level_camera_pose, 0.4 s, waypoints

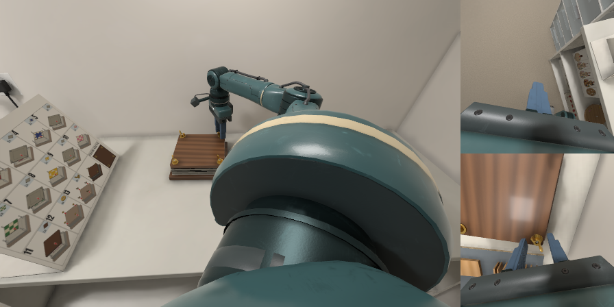R -37 441 652, 0 100 -1, -39 0 92, 40. L -468 321 -138, -33 93 17, 44 0 90, 0. Base. Head -64 40. Camera 523, 0 64 77, 100 0 0
R491610413500600499461500592040 L383580215467593517544500590000 B500500500 E500500

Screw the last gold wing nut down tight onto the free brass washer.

R491610413500600500461500592033
